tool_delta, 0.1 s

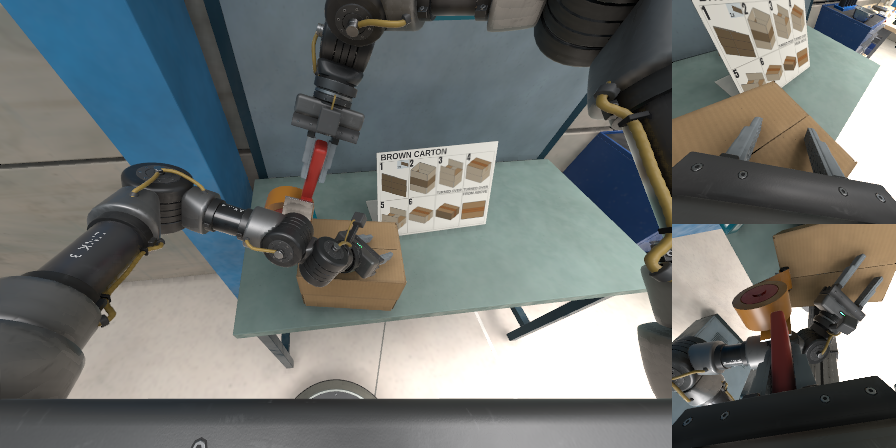R -41 298 357, -28 87 -41, 96 29 -5, 22. L 108 531 348, 63 57 53, 65 0 -76, 59. Base. Head 0 52. Camera 1589, 0 78 62, 100 0 0

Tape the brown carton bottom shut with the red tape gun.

R501523498499499502478 L498511490500498500500
